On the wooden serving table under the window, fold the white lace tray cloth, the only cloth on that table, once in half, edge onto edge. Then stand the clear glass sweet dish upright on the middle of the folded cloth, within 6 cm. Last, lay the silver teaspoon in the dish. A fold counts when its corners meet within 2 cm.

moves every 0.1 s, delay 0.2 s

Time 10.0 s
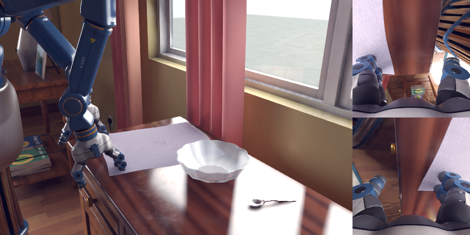C521 R446616458520598508583479552092t500442616i515557617m485557617e453488444 L421612512495600500415496448115t500572616i514429617m485429617e364506515

R499506496504500494500i500494500 L494507497505500495500t500495500i501506500
R498506494505500493500t500505500m500495500 L491509495507501491500t500495500m500505500
R495504493503500495500t500505500i500494500m500495500 L487510491507501490500t500496500i500506501m500504500
R494502493502500497500t500505500i500494500m500495500 L484509489507501490500t500495500i500507501m500505500
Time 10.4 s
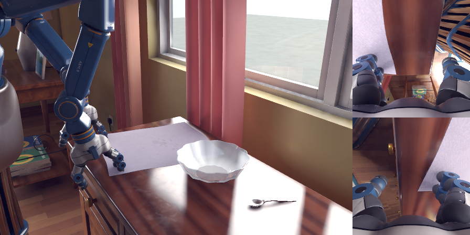C521 R446617458527595513581470551084t500446616i515554617m485553617e453492440 L419614512504600506415506448112t500567616i515431616m485433617e363505517

R493502493501500498500t500505500i500494500m500495500 L483509489508500489500i500508501m500506500
R494502492501500498500t500505500i500494500m500495500 L483508489506499491500t500496500e502497495
R494502491501500498500t500505500i500494500m500495500 L482505488t500496500i500507501m500506500e497502509
R493502492501500498500t500505500i500494500m500495500 L481503490500498499500t500496500i500507501m500506500
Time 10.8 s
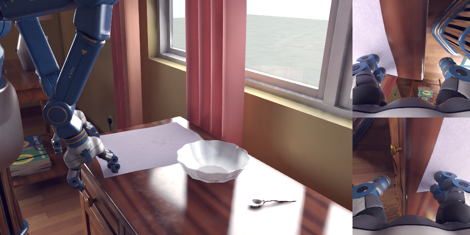C521 R443617456531594515580466550074t500452616i515548617m485548617e453495437 L414617508520597516416525452103t500562616i515436616m485438617e366496505

R493502494502499497500t500505500m500495500 L481503491500497499500t500496500i500507501m500506500
R494502493502500497500t500505500i500495500m500495500 L481503490501496498500t500496500i500507501m500506501e493505523
R495502492502500497500t500505500i500495500m500495500 L482503490501497498500t500496500i500507501m500506501e493507525
R495502493502500496500t500505500i500495500m500495500 L484503492t500496499i500506500m500506500
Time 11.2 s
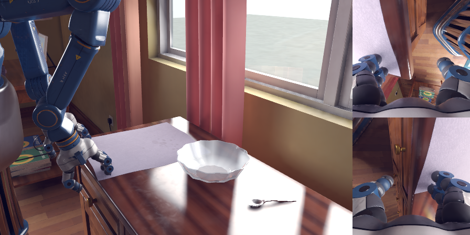C521 R440617454534592518578462549064t500457616i515544617m485543617e453498433 L408617505523596518418529451093t500558616i515440617m485444617e367494503

R496502494502500496500t500505500i500495500m500495500 L486502494501500499500t500496500i500506500m500505500
R498502496503500496500t500505500i500495500m500495500 L489502495501500499500t500496500i500506500m500505500
R500502497503500496500t500505500m500495500 L493502496501500499500t500495500i500506500m500506500
R502502498503500495500t500505500i500495500m500495500 L497502498502500498500t500495500i500506500
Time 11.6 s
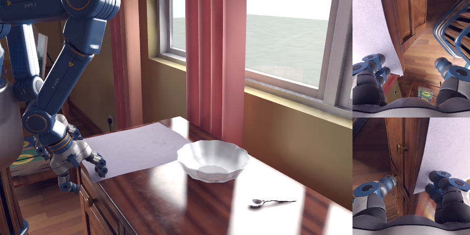C521 R438617452539590521576456548054t500462616i515539617m485538617e452502429 L403617503526595519419532451084t500554616i515446617m485448617e366495506

R503502499503500494500t500505500i500495500m500495500 L499502499502500498500t500495500i500506500m500506500
R503502499503500495500t500505500m500495500 L501502500501500498500t500495500i500506500m500506500
R503501499502500497500t500505500i500496500m500495500 L501501500501500498500t500495500i500506500m500501500
R504500499t500505500i500496500m500495500 L501502500502500497500t500495500i500506500
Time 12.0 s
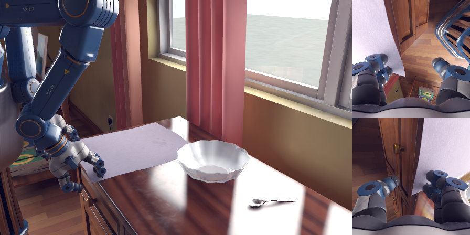C521 R438617452545586525573449546043t500468616i515534617m485532617e451506426 L403617503529593522420536452073t500548616i515452617m485453617e365496508

R504500499t500505500i500496500m500495500 L502502500502500497500t500495500i500506500
R504500499500500499500t500505500i500496500m500495500 L501502501502500497500t500495500i500505501
R503500499t500505500i500496500m500495500 L501502501502500497500t500495500i500505501
R502500499t500505500i500496500m500495500 L501502500503500497500t500495500i500505500
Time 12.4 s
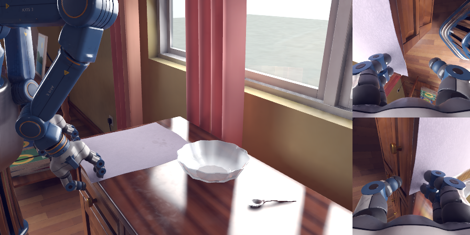C521 R439617453546585525572448546033t500473616i515530617m485527617e451505427 L404617503534591524422541454065t500543616i515457617m485453617e365497509

R502500499t500505500i500496500m500495500 L502502500503500496500t500495500i500505500
Rt500505500i500496500m500495500 L503502500503500495500t500495500i500505500
R501500498t500505500i500496500m500495500 L503502500503500495500t500495500i500505500
R501500498t500505500i500495500m500494500 L502501500503500496500t500495500i500505500
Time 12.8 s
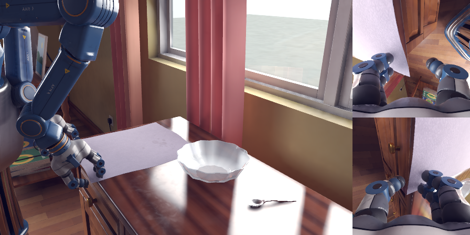C521 R440616453546585525572447546023t500478616i515526617m485522618e451504427 L405618504539588528424548456058t500537616i516461617m485453617e365500510

R502500497t500506500i500495500m500494500 L502500500502500497500t500495500i500505500
R502500498499500502500t500506500i500495500m500494500 L502500499t500495500i500505500
R503499499497500505500t500506500i500495500m500493501 L502500499t500495500i500505500
R503499499496500507500t500506500i500495500m500491502 L502499499t500495500i500505500
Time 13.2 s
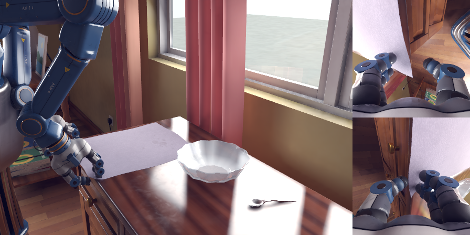C521 R440615453545586524572449546013t500484616i515521617m485518618e452503428 L406617505543585530426553457050t500532616i516466617m485453617e365501510

R503500499496500507500t500506500i500495500m500491501 L502499499t500495500i500505500
R502501498495501508500t500507499i500495500 L502499499t500495500i500505500
R502502498495501508500t500508499i500494501m500497498 Lt500495500i500505500
R502503497497500506500t500504499i500493503 L500500499t500495500i500505500
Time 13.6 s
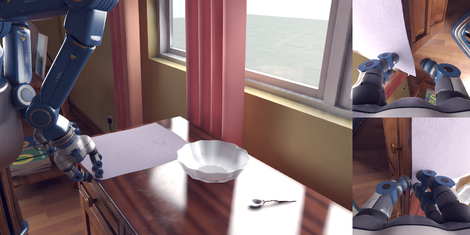C521 R440614454536592518577460549004t500488618i515516618m484513622e452495433 L407617505543585530426553457042t500527616i515471617m485453617e365500510

R501503497499500503500t500502498i500493502 L500499498t500494500i500505500
Ri500492499 L500499498t500494500i500506500
R501505497499500501500 Lt500494500i500505500
R501504496 L500500499499500502500t500494500i500506500
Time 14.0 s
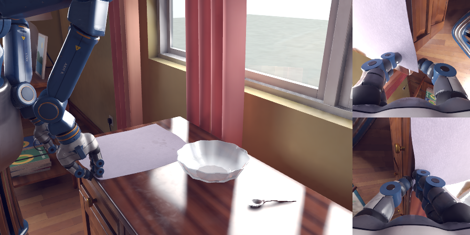C521 R440613454531594516579465550000t500491617i515510621m485514621e452492435 L407616505543585530426553457034t500521616i516476618m485453617e365500510

Rt500503498i500499499m500496498 L501499499497499505500t500494500i500506500e494492510
Rt500506497i500496498m500494497 L502498499496499507500t500494499i500501499
Rt500509495i500494497m500491496 L502499498495500508500t500494499i499499499
Ri500492496m500491495 L500500499495500509500t500494499
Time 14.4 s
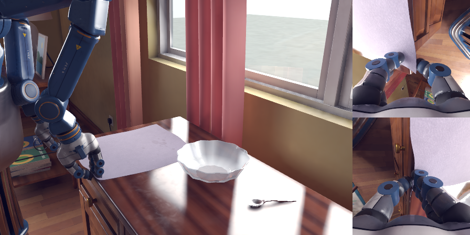C521 R440613454531594515580466550000t500492616i515510620m485513620e452492436 L408615506538589527424546455025t500514616i516481618m485453617e365496508

Rt500508495 L499500499495499509500t500495500
L499501497496499506500t500495500
Lt500495500
L497501498m500502500
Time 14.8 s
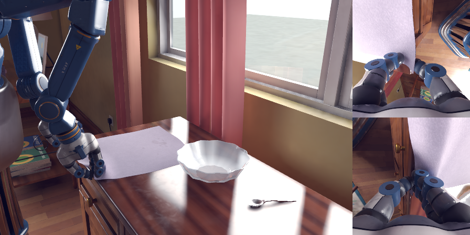C521 R440613454531594515580466550000t500493616i515510620m485512620e452492436 L409614506527594521419534452020t500508616i515479617m485453617e366492504

L496501498500500501500t500497497i500504499m500505500
R500503496 L496501498t500497497
L496501498i500504499m500505500
R500503496 Lt500498499i500503499m500504500
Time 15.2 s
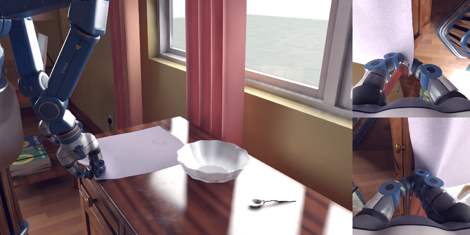C521 R440613454530594515580466550000t500493616i515509620m485512620e452492435 L409614506527594520419533452013t500504614i515481617m485456617e366492504

L496502498t500498499i500503499
Lt500497499i500504499m500503500
Lt500496498i500504499m500503500
Lt500496497i500505498m500504499
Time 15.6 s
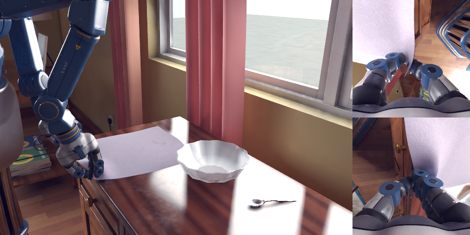C521 R440613454530594515580466550000t500493616i514508620m485512620e452492435 L408614506527594520419533452010t500503614i515482616m485459617e366491504

Lt500495497i500505498
Li500505498m500503500
L496503498i500505498
Lt500496498
